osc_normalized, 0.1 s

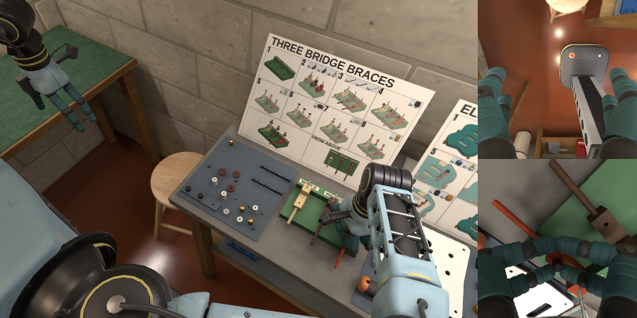R 464 -432 889, 0 0 -100, 71 70 0, 0, tips 19 -7 107, 19 6 107, -19 10 109, -19 -10 109. L 318 250 1047, 0 0 -100, 0 -100 0, 112, tips 19 66 131, 19 -66 131, -19 -66 131, -19 66 131. Base. Camera 93 -344 1553, 51 29 -81, 52 -86 2

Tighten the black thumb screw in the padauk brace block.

[-0.010, -0.019, 0.000, 0.000, 0.000, 0.325, 0.89, 0.000, -0.012, 0.004, 0.000, 0.019, 0.006, 0.000, 0.019, 0.006, 0.000, -0.016, 0.006, 0.000, 0.000, 0.000, 0.000, 0.000, 0.000, -1.00, 0.000, 0.000, 0.000, 0.000, 0.000, 0.000, 0.000, 0.000, 0.000, 0.000, 0.000, 0.000, 0.000, 0.000, 0.000]
